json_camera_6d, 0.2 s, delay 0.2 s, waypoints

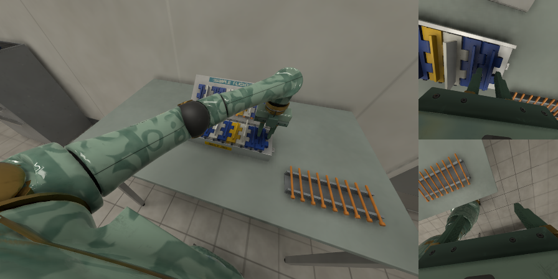R 544 161 176, 0 66 75, 90 33 -29, 110. L 220 -22 557, 1 67 75, 95 23 -21, 28. Base. Head 26 49. Camera 1339, 0 -66 -75
{"right": {"position": [0.544, 0.161, 0.176], "rotation": [0.437, -0.678, 0.591, 0.899, 0.329, -0.288], "gripper": 0.110}, "left": {"position": [0.220, -0.022, 0.557], "rotation": [0.313, -0.710, 0.630, 0.950, 0.229, -0.213], "gripper": 0.028}, "base": [0.000, 0.000, 0.000], "head": [0.451, 0.848]}

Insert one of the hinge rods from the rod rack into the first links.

{"right": {"position": [0.544, 0.161, 0.175], "rotation": [0.440, -0.682, 0.584, 0.898, 0.335, -0.285], "gripper": 0.110}, "left": {"position": [0.219, -0.070, 0.501], "rotation": [0.312, -0.712, 0.629, 0.950, 0.227, -0.214], "gripper": 0.028}, "base": [0.000, 0.000, 0.000], "head": [0.441, 0.844]}
